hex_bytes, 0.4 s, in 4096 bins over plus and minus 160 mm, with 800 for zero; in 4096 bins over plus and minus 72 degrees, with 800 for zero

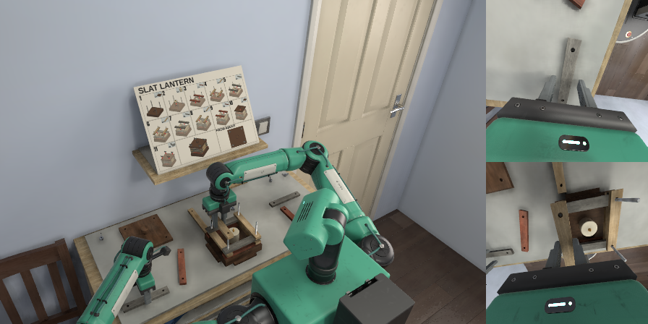R -45 981 1007, 0 100 0, 84 0 54, 23. L -274 1094 782, 0 100 0, 51 0 -86, 44. Base. Camera 1139, 2 58 82, 100 -4 0

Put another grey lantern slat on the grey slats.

80C8009C6800800800FF08048038B980080080099F800800800
